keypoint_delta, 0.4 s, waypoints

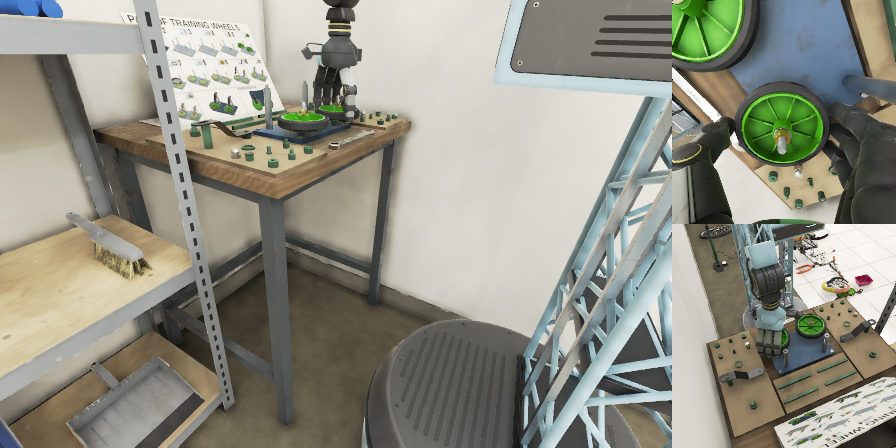R 8 156 951, 0 100 0, -40 0 91, 129, tips 0 -78 176, 30 67 178, 0 74 178, -30 68 178. Base. Camera 1012, 2 49 87, 100 -3 0

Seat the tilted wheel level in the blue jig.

R500500500509500479491500521t500490500i500518500m500512501r500517500 B500500500
